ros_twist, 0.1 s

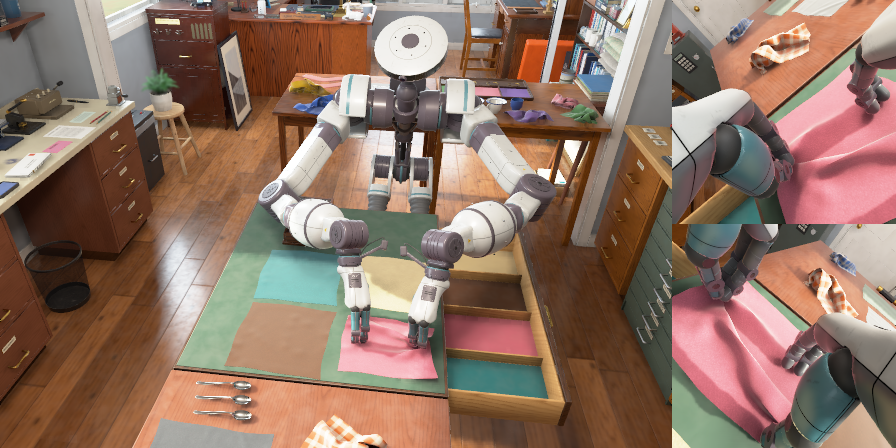R 924 -79 822, 0 0 -100, 98 19 0, 80, tips 21 8 153, 30 108 154, 6 109 154. L 969 83 841, -2 0 -100, -98 17 2, 0, tips 22 -58 149, 29 -69 154, 6 -66 152. Base. Camera 1984 13 1849, -83 -12 -55, -14 99 0

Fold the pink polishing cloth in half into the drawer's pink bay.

right_twist: {linear: {x: -0.001, y: -0.001, z: -0.009}, angular: {x: 0.00, y: 0.00, z: 0.00}}
right_gripper: {position: 0.081}
right_thumb: {thumb_x: 0.000, thumb_y: 0.000, thumb_z: 0.000}
right_index: {index_x: 0.000, index_y: 0.000, index_z: 0.000}
right_middle: {middle_x: 0.000, middle_y: 0.000, middle_z: 0.000}
left_twist: {linear: {x: 0.000, y: 0.000, z: 0.000}, angular: {x: 0.00, y: 0.00, z: 0.00}}
left_gripper: {position: 0.000}
left_thumb: {thumb_x: 0.000, thumb_y: 0.000, thumb_z: 0.000}
left_index: {index_x: 0.000, index_y: 0.000, index_z: 0.000}
left_middle: {middle_x: 0.000, middle_y: 0.000, middle_z: 0.000}
cmd_vel: {linear: {x: 0.000, y: 0.000}, angular: {z: 0.00}}
